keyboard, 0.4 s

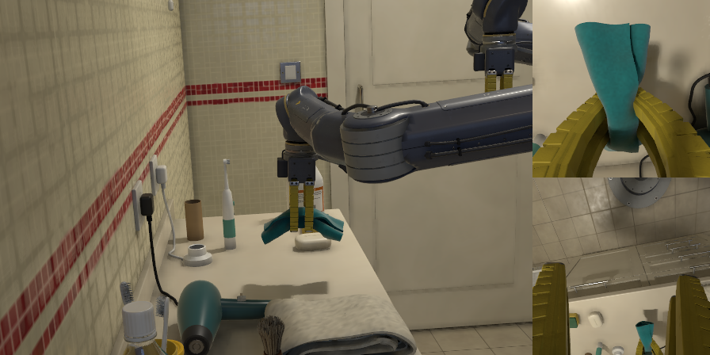R 460 228 1399, 0 100 0, -25 0 -97, 110. L 49 415 1360, -4 100 1, -1 1 -100, 9. Camera 533, -1 22 98, 100 5 0

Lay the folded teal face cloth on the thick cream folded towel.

L> d25 r7 s90 q1 j7 x3
